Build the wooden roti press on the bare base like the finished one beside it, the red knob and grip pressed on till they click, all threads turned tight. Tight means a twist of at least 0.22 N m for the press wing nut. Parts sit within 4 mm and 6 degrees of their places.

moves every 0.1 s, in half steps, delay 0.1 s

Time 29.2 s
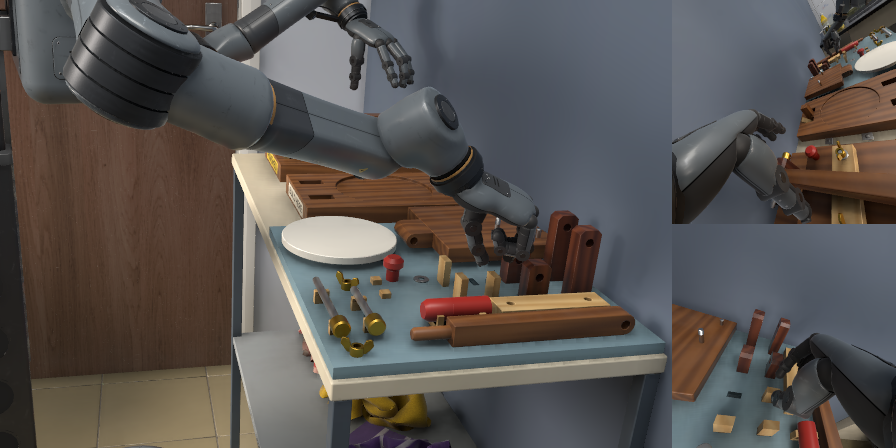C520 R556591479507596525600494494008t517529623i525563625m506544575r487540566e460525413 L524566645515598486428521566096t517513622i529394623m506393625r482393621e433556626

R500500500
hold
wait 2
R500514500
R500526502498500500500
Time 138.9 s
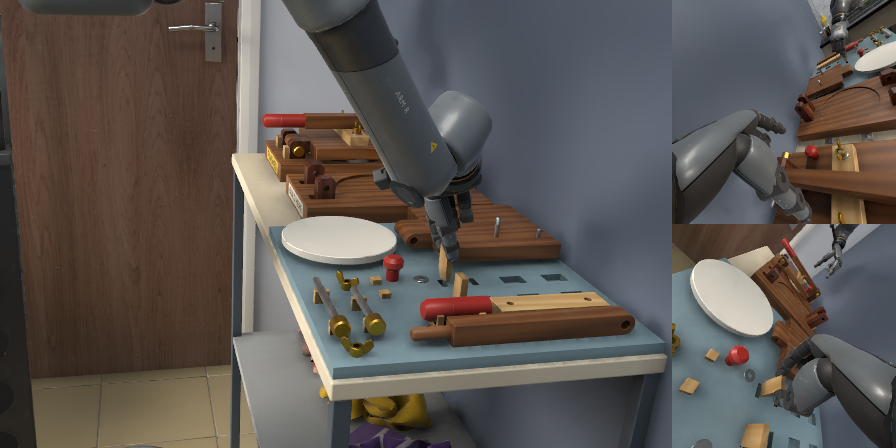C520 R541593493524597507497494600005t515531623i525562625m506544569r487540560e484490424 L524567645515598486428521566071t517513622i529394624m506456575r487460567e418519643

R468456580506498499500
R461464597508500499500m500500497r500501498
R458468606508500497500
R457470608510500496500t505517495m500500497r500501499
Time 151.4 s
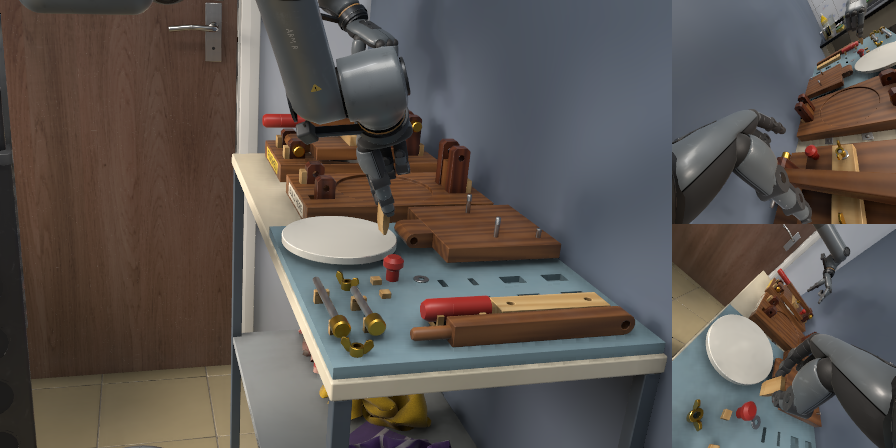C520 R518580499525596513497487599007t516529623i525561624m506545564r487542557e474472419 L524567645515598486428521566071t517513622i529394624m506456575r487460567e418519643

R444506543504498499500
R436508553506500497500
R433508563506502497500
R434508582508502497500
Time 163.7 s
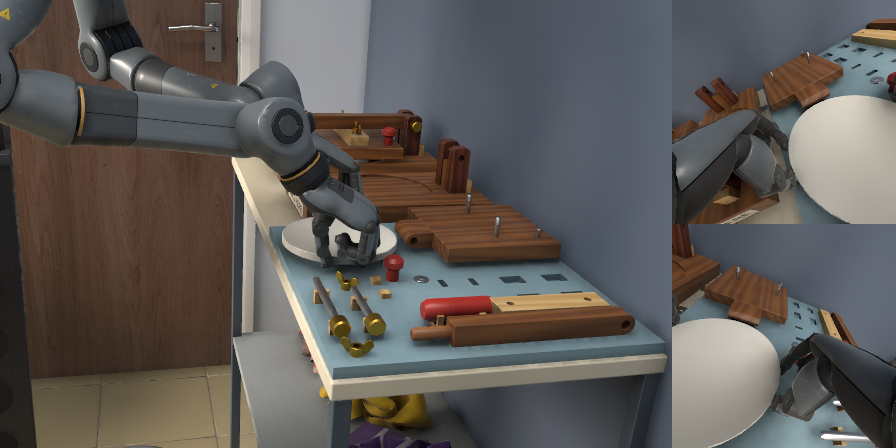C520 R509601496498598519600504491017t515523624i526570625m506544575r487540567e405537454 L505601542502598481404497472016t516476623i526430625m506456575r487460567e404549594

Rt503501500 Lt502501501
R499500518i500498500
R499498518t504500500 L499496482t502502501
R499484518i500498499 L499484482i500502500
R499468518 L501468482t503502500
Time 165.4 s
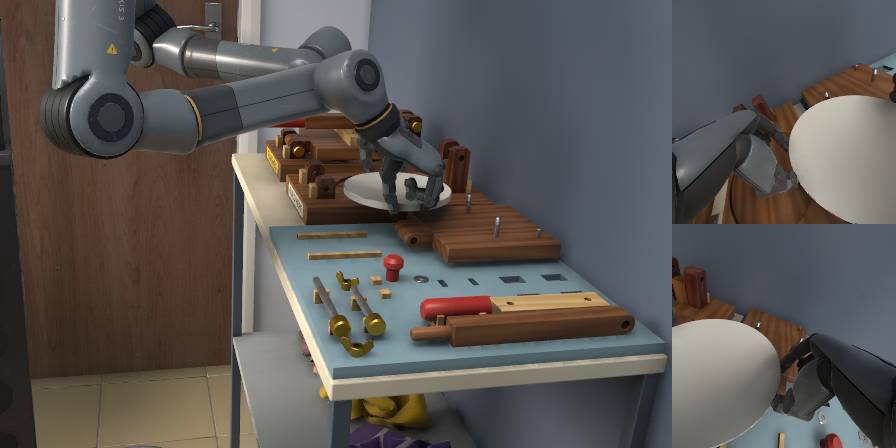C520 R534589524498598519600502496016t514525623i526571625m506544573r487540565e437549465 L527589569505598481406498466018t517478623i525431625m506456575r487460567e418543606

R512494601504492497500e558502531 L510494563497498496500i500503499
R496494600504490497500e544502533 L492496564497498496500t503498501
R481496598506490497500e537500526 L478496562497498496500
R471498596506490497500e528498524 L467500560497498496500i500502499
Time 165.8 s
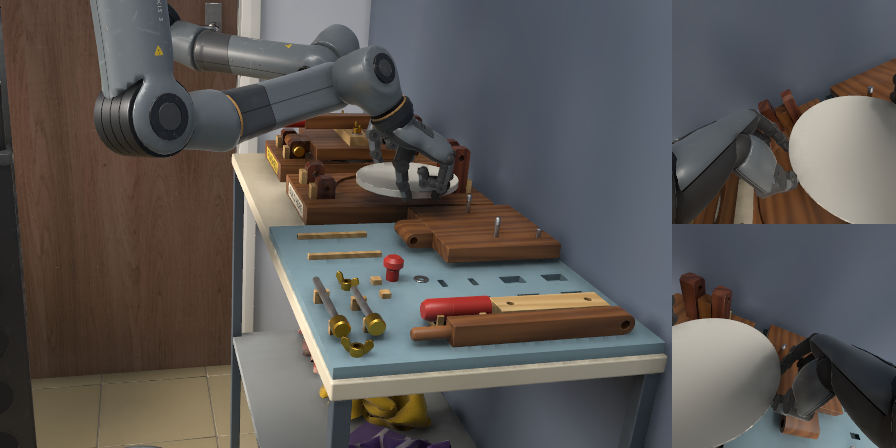C520 R538590541499598519600501500016t514525623i526571625m506544573r487540565e448549472 L530590586507598481407499463018t517478624i525431625m506456575r487460567e416541612

R468504588504492497500e524498524 L468504552497498496500t503498500
R472510575504492497500e529496516 L472512541497498496500
R482520550e521498507 L484522517
R490526526e509500505 L497528494
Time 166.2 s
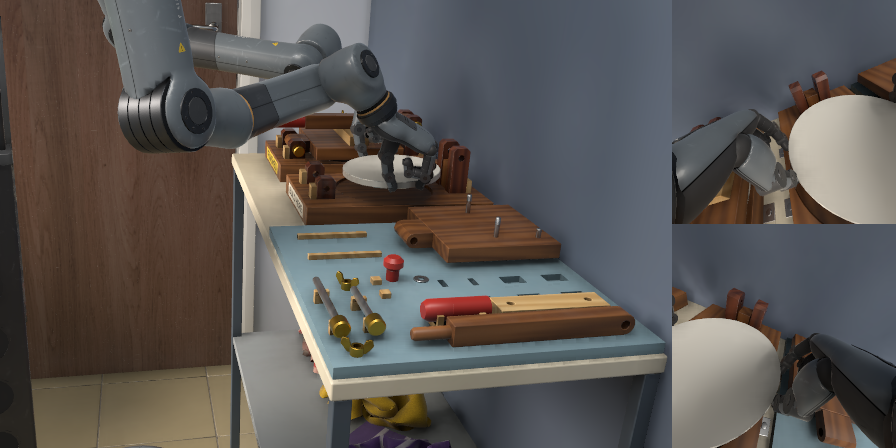C520 R533591557500598520600499504016t514525623i526571625m506544573r487540565e454549475 L523592601509598481409500459017t517476624i526430625m506456575r487460567e407540618

R492518515 L501518484t502499499i499504499
R494504513 L503504481
Li500504500
hold
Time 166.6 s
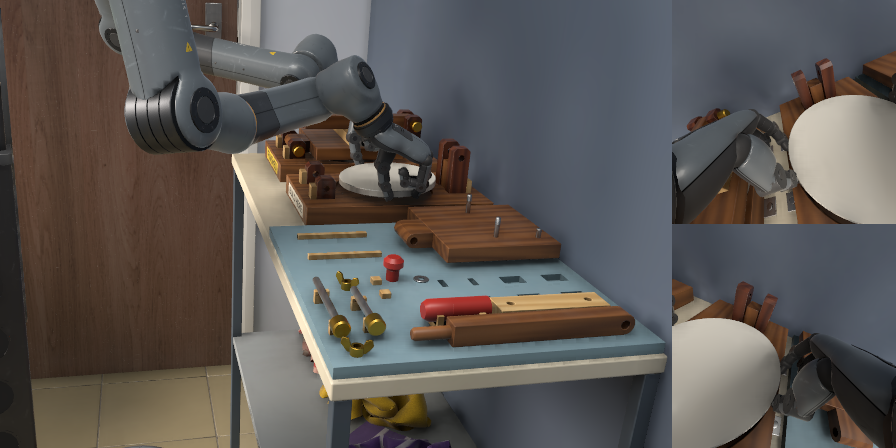C520 R533596558500598520600499504016t514525623i526571625m506544573r487540565e455549475 L522596603509598481409500459017t517477624i526430624m506456575r487460567e406541618

Lt501498500i500501500m500500499
Lt500498500r500499499
Lm500500498
hold
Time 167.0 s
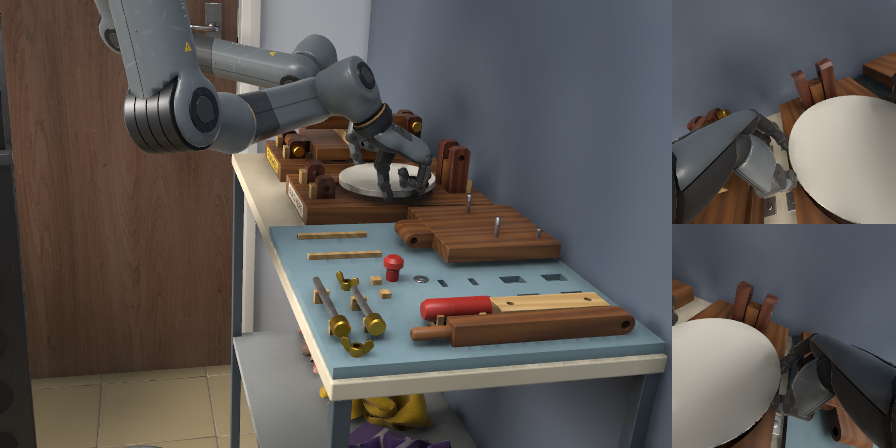C520 R532596559500598520600499504016t514525623i526571625m506544573r487540565e455549475 L522596603509598481409500458017t517476623i526429625m506456575r487460566e406541618

hold
R499494516502492500500 L499496484498500498500
R501494518502488500500 L495496483498494498500
R503494516502486500500 L493496481498492498500
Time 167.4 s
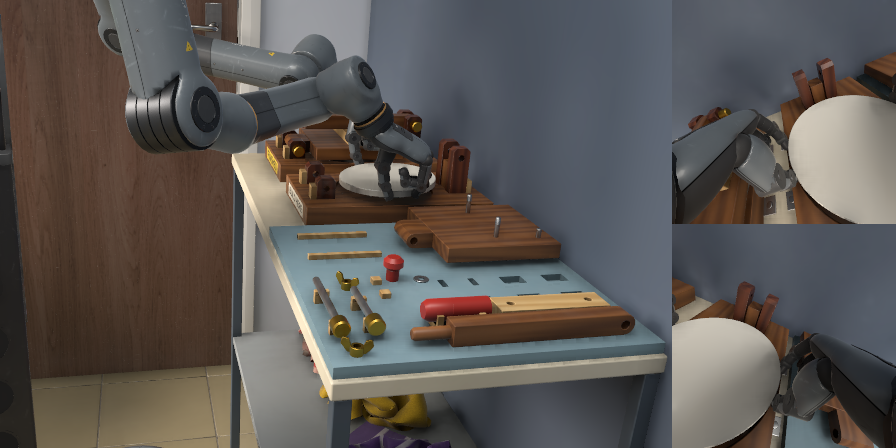C520 R533596559500598520600499507016t515525623i526571625m506544573r487540565e455549475 L522596603509598481410500456016t516475623i526429625m506456573r487459566e406541618

R503494516502486500500 L493496481498492498500
R501494516502486500500 L493498481498492498500
R501494516502486500500 L495498481498494498500
R499500516504488499500 L497504482498496498500
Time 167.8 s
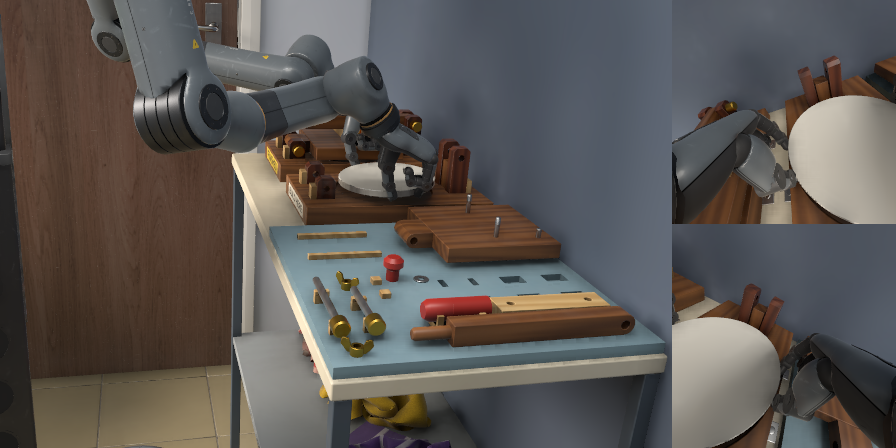C520 R534596559498598519599499515016t515525623i526571625m506544573r487540565e458548474 L520596602511598482414501449016t516475623i526429625m506456573r487459566e404543615

R497506517 L499508482
R494506515502494502500 L499508482498502498500
R492502513 L499504482
R490500514
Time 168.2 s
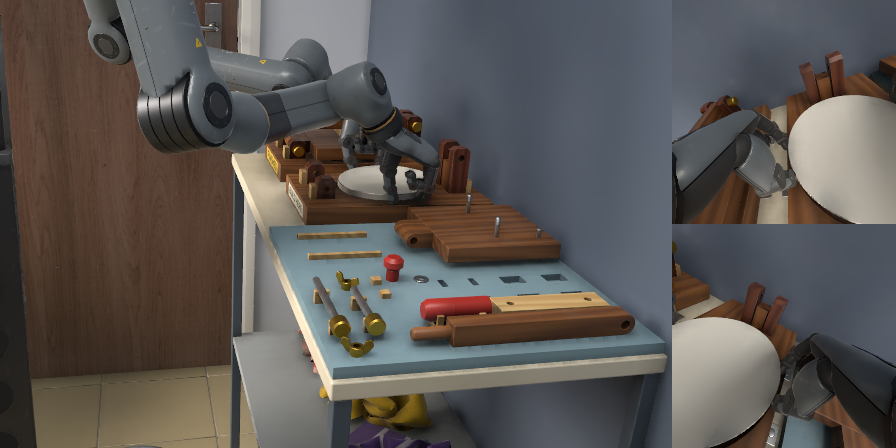C520 R535597560497598519598499518016t515525623i526571625m506544573r487540565e459548474 L519597602512598483416501446016t516474623i526428625m506456573r487459566e403544613

hold
R493500509 L502502489
R496498503 L499502496r500500499
R497498496t502498501i500499500 L498502502t501503501i500502500
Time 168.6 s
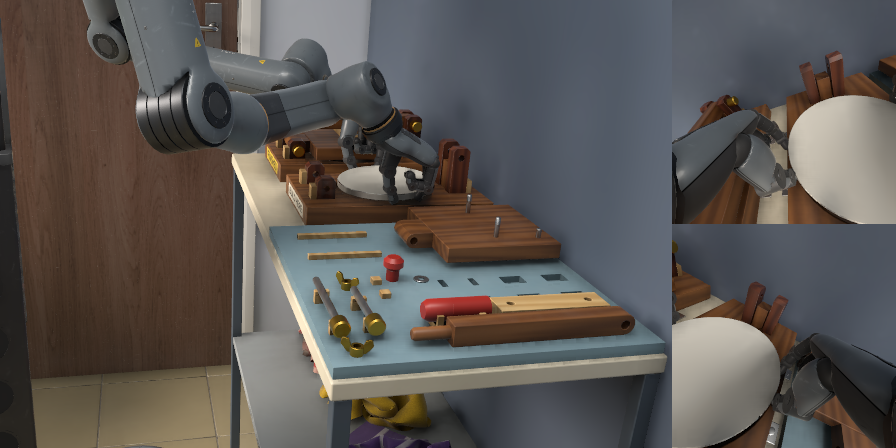C520 R534597559497598519598499519016t515525623i526572625m506544573r487540565e459548473 L519597602512598482416501446016t517474623i526428625m506456573r487459566e402544613

R501500492502498500500t501495500i500502500m500500501r500500501 L497502507t500506500i500499500m500500501r500500501
R502500488t501493500i501504500 L496502513t499508500i500496500m500500502
R502500486 L494502515t499508500
R503500491m500500501r500500501 L496502511t499506500
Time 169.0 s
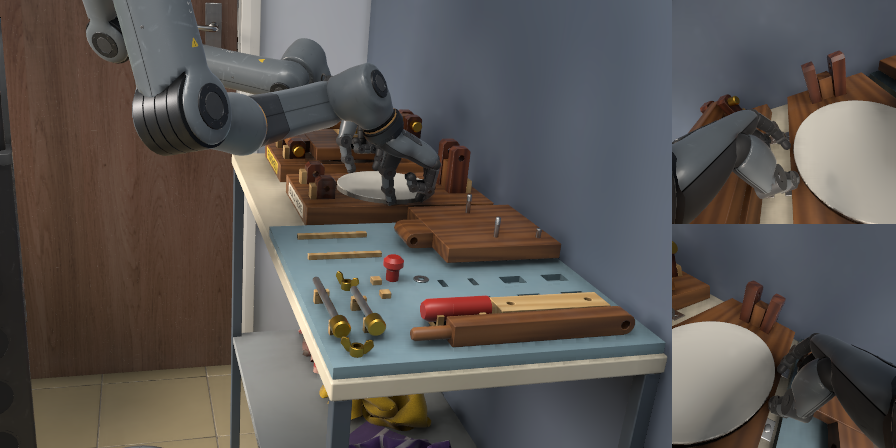C520 R534597557497598520598499519022t517520624i526574625m506544574r487540566e459548471 L518597604512597481415501447021t517479623i526426625m506456575r487459566e402544614

R502500498 L499502504t499505500
hold
hold
hold
R502484489 L501486496
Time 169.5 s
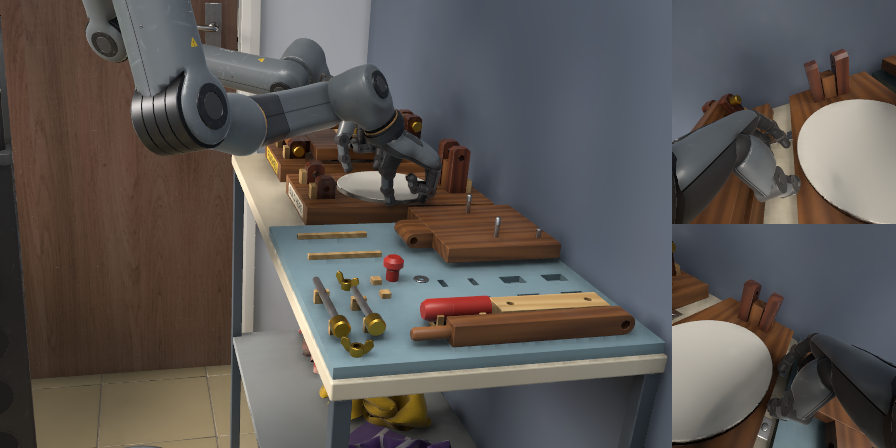C520 R535597557497598520598499520025t517518623i526575625m506544575r487540567e458547470 L518598605512597481415500448026t517483623i526425625m506456575r487459566e401543615

R504470475 L504472485500502500500
R512470447500504502500 L515468455500504500500t500499500
R519476420500506502500t500497500i500502500e495486444 L526472425500506500500t500501500i500497500
R528476398500506502500t500492500i501508500 L541472404500510502500t501507500i501491500
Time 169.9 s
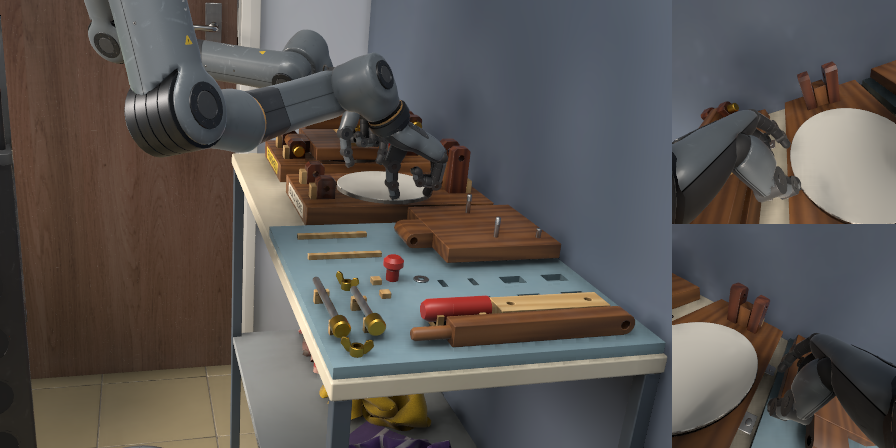C520 R536592549497598520598500518025t517518623i526575625m506544575r487540567e458547466 L520593598511597481414500449027t516484623i526425625m506456575r487459566e403543614

R537476389500506502500t500487500i501513500 L550474397500510502500t500512500i501487500
R552474394501506504500t500488500 L563472401500510502500e579492463
R565474402500506502500 L574474407500510502500e595476476
R576476409500506502500t500497500 L586476415498510502500e613452496
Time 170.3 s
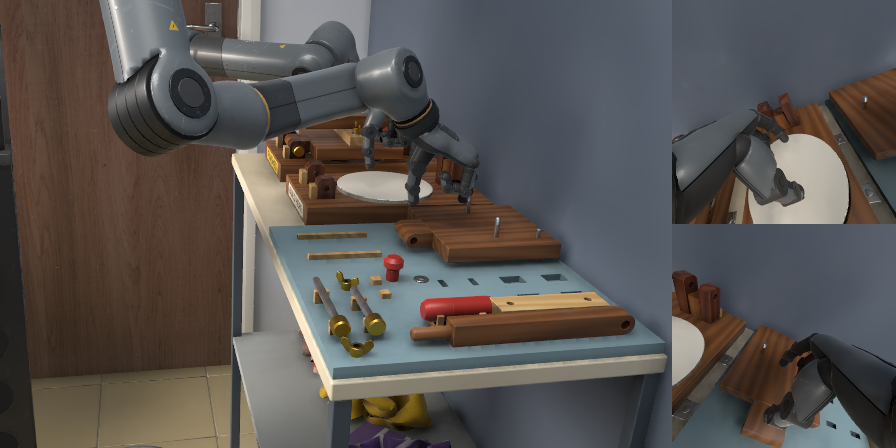C520 R546586526496598521599501514044t517505624i527588625m506544575r487540567e457542452 L531586576509598480410499456044t516495623i527412625m506456575r487459566e416543606

R584484416i500501500 L591482424498508502500i500499500e617434499
R579500426500504502500 L585498436500506502500e601440475
R567516439500504502500 L572516446500506500500
R540530461 L545530466
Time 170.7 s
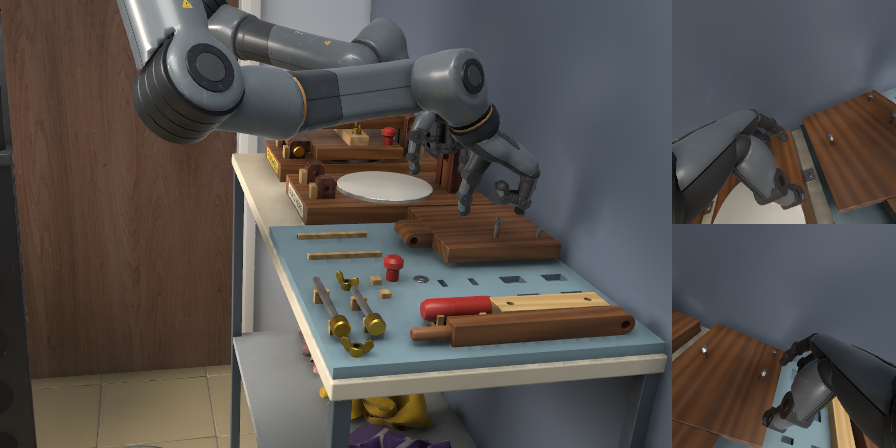C520 R562585508495598521599503510046t517504624i527589625m506544575r487540567e465536446 L550585560505598481408498461046t516496623i527411625m506456575r487459566e440532603

R518534483 L518536487
R502524498 L504526499
R498508502500502498500
hold
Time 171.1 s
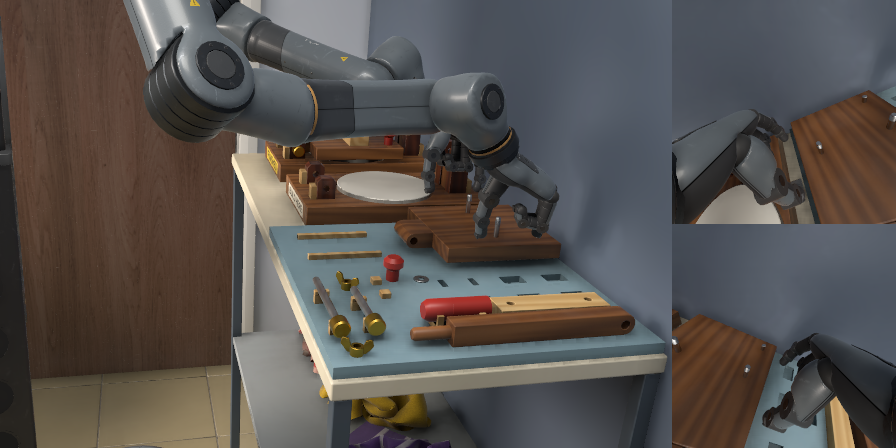C520 R566591505495598521599503510046t517504624i527589625m506544575r487540567e468535447 L554590557506598480407498462046t516496623i527411625m506456575r487459566e446529595

hold
hold
hold
L498500500
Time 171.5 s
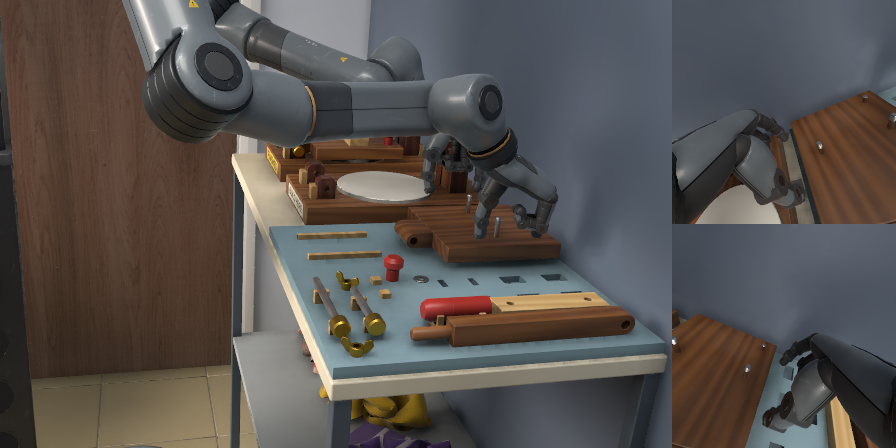C520 R566591505495598521600503509046t517504624i527589625m506544575r487540567e467536447 L554591557506598480407498462046t516496623i527411625m506456575r487459566e446529595

hold
hold
hold
R500512500 L500512500
R500524502498500500500 L500526500500502502500
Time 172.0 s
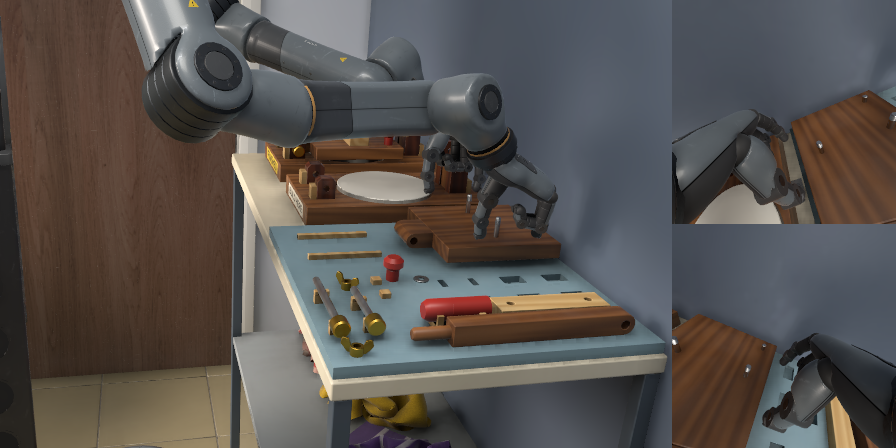C520 R566591505496598521600503509046t517504624i527589625m506544575r487540567e467536447 L554591557506598480407498462046t516496623i527411625m506456575r487459566e446529595

R498532502 L500534500
R498536502498500502500 L500534502
R498530500 L498528500e505496493
R498520502 L499520496e508494497
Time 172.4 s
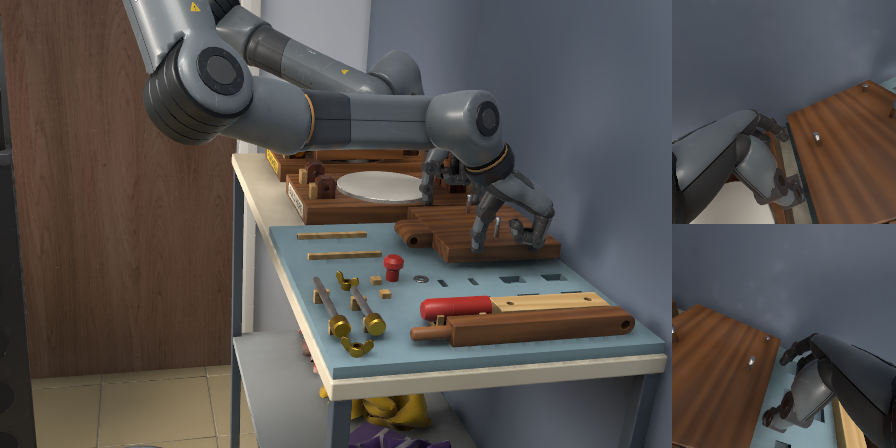C520 R566598505495598520600504509046t517504624i527589625m506544575r487540567e467537449 L554597557505598480407497463046t516496623i527411625m506456575r487459566e446529592

R497512507 L501510494e508492497
R498504511 L503504491498500500500e508492497
R496498515 L504500485e509490494
R495500517 L503500481e511490490
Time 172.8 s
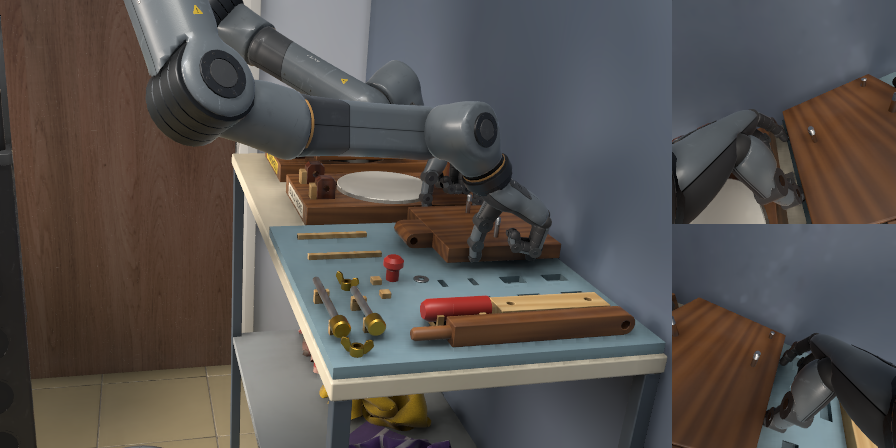C520 R566600506494598520599504509046t517504624i527589625m506544575r487540567e467538451 L554600556505598480407497463046t516496623i527411625m506456575r487459566e448527591

R495500521 L504498477e512490488
R494500525 L506498473t504501501e512490484
R494500527t504499500 L505498471t505501501e508494487
Rt506498500 Lt507501501e504498489
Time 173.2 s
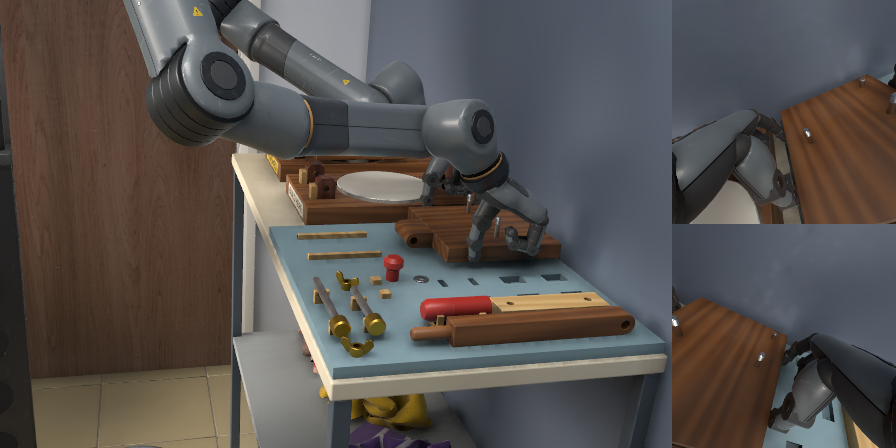C520 R565600507495598519600504508045t513505623i527590625m506544575r487540567e467538452 L555600555505598481408497462046t512496623i527411625m506456575r487459566e450525590

Lt508501501
R494500525t508497501 Lt509501501
Ri500498500 Lt510501501
R494496525t509496501 L501494471t506501500i500501500m500500499
R494482525t509496500 L501480471t505501500r500500499e505492507
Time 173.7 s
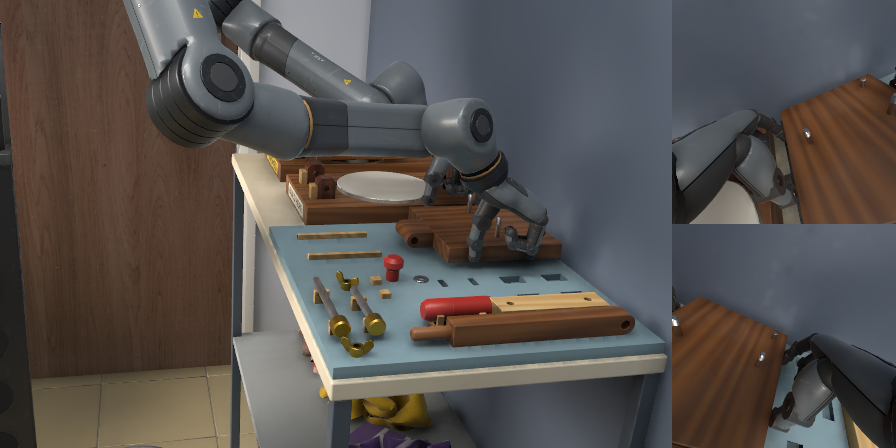C520 R565600507495598518600504507045t513505624i528590625m506544575r487540567e467539452 L555600555504598482408497462046t512496624i527411625m506456575r487459566e451525590

R494464525t505498500m500500499r500500499 L500462474m500500498e508488523
R490446526t504499500i500499500 L496442474e503488534
R477440530t503500500 L484436478e495496541
R452448542506496499500m500500499r500500499 L460444488498506498500e477508556
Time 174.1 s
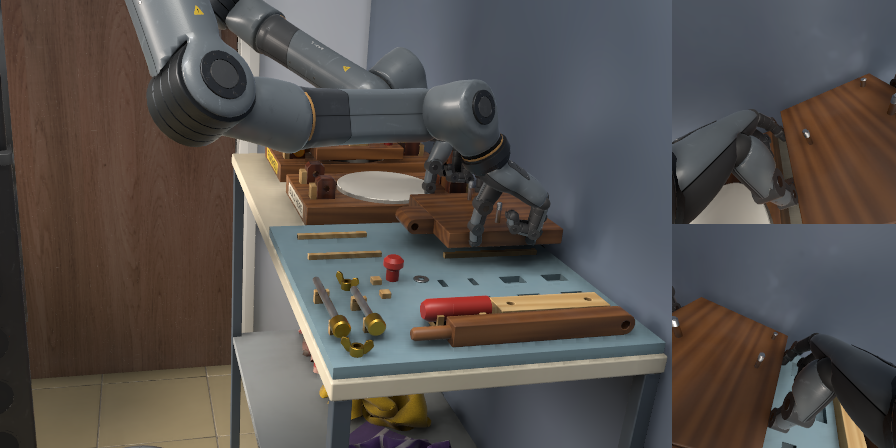C520 R565593508495598518600504507045t513505624i527590625m506544574r487540566e467538451 L554593556504598482408497461045t511495623i527411625m506456573r487459565e451523596

R431464552 L439456500e458520564
R420476559508494501500 L428466508498506498500e447526559
R419482560510494500500 L425474510498506498500
R417488560i500497500 L427478510498506500500
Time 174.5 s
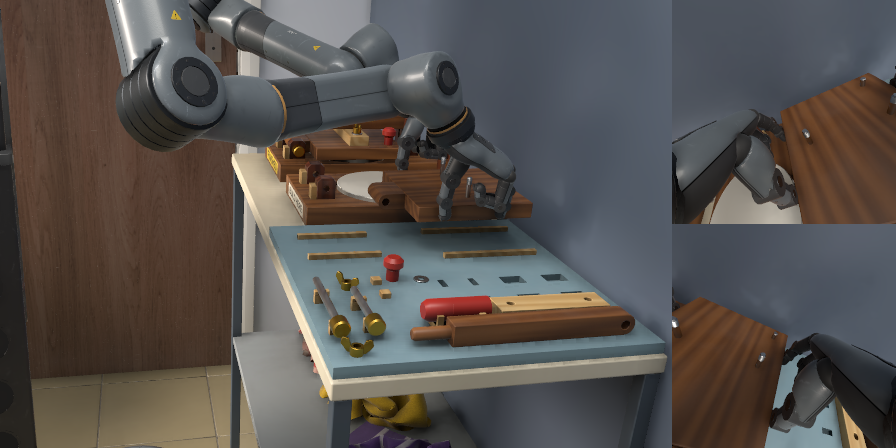C520 R552587514495598520600504507045t512506623i528590625m506544573r487540565e460539448 L541586562505599484408498460045t511495623i527410625m506456573r487459565e442527610

R419488562508494501500e462512500 L427480510498506500500
R421488565509494503500 L430482515498508500500
R427488573511494502500 L435482523498508500500
R436486583 L447478533500506500500e453488548
